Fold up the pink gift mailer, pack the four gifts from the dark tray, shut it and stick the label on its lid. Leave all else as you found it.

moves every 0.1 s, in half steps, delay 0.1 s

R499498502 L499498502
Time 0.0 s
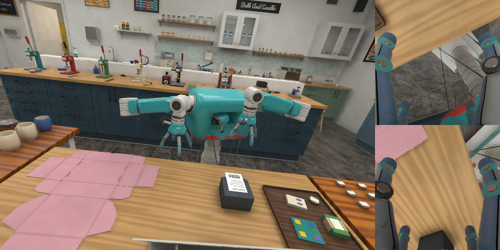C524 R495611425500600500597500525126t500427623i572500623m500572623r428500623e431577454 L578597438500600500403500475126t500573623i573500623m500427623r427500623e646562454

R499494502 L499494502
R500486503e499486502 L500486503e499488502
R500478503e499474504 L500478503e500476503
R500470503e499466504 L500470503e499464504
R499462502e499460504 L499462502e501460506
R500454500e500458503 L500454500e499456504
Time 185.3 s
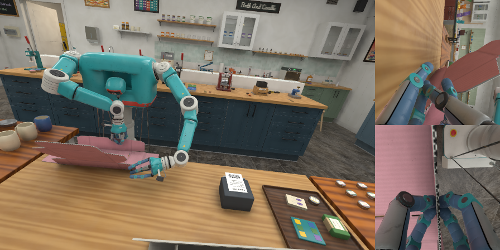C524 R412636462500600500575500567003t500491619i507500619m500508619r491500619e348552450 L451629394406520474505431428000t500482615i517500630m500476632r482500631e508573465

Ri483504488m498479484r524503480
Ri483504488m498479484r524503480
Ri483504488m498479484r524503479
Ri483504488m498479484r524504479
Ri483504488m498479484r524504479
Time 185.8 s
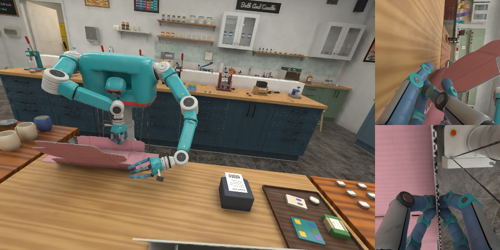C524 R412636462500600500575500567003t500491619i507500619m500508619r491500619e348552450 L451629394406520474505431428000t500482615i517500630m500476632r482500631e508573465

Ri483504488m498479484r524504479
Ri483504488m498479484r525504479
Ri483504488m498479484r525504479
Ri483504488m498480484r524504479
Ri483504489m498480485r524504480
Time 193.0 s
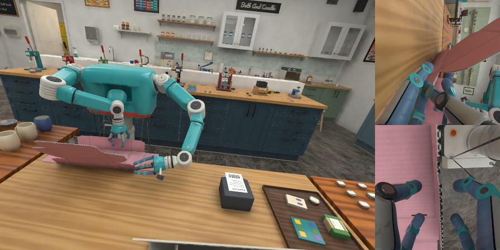C524 R412636462500600500575500567059t500464623i536500623m500537623r464500623e345558447 L454629402403521491492431428000t500482615i517500630m500476632r482500631e518578466

R500448502 L496504504500504500500
R500448502 L496506504
R500448502 L494506504500504500500
R502450502 L494506504
R502468502 L496504504498504500500
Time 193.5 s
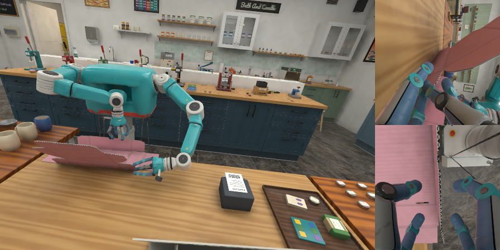C524 R412622462500600500575500567059t500464623i536500623m500537623r464500623e344550446 L453631402402521494490431428000t500482615i517500630m500476632r482500631e516580465

R498486500t500496500i503500500m500503500r497500500 L496504504
R480494484500498500500 L496506504500504500500
R463494469500496500500t500496500i505500500m500504500r496500500 L496506504
R455494461500496500500t500496500i505500500m500505500r495500500 L496504504500504500500
R457494461500496500500t500496500i505500500m500505500r495500500 L496504504
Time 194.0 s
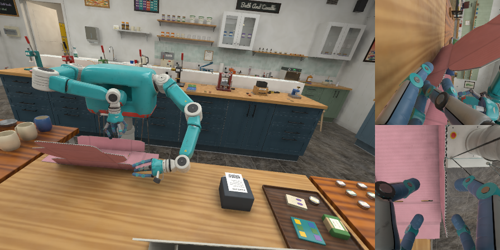C524 R407619457500600500573500568066t500460623i540500623m500540623r461500623e336549445 L452633403402521497488431429000t500482615i517500630m500476632r482500631e513582464

R457494463500496500500t500494500i506500500m500506500r494500500 L496506504500504500500
R457494465500496500500t500496500i504500500 L496506504
R459502467t500492500i508500500m500508500r491500500 L496506502500504500500
R463510469t500497500i504500500m500504500r496500500 L494504504
R463514471t500490500i511500500m500511500r489500500 L492502502500502500500
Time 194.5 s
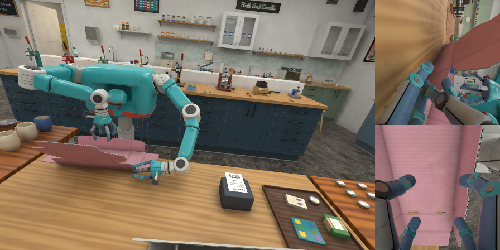C524 R396620447500600500571500570083t500452623i548500623m500548623r452500623e324549445 L450636404402521501485431429000t500482615i517500630m500476632r482500631e511584463

R459516471t500497500i504500500m500504500r497500500 L494500504500502500500
R459516471t500490500i510500500m500510500r490500500 L492498504
R463516473t500497500i503500500m500503500r497500500 L492498502500502500500
R478524483t500490500i510500500m500510500r490500500 L492500502
R492534494t500499500i502500500m500502500r498500500 L492500502500502500500
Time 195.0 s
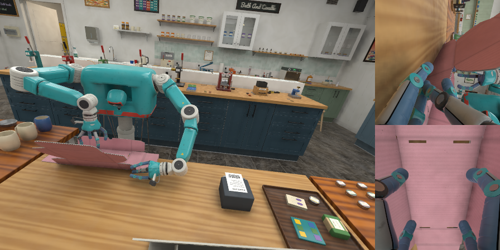C524 R386625439500600500572500570101t500442623i557500624m500557623r443500623e316552446 L448637404402520502484431429000t500482615i517500630m500476632r482500631e509585462

R500540502t500491500i509500500m500509500r491500500 L492498504
R502538500t500498500i502500499m500502499r498500499 L492498502500502500500
R500538500t500492501i509500500m500509500r491500500 L492498502
R500540500t500498500i502500500m500502500r498500500 L492500502500502500500
R502540502t500493500i508500500m500508500r492500500 L492500502
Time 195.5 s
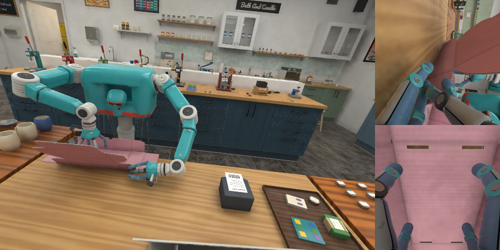C524 R385637438500600500571500570121t500433624i567500624m500567623r433500623e317560446 L446638404402520504483431429000t500482615i517500630m500476632r482500631e508585461

R502538504 L490498502498502500500
R500526504 L490498504
R498514502 L492498504500502500500
R500510502 L494500504
R500510502 L494500502500502500500
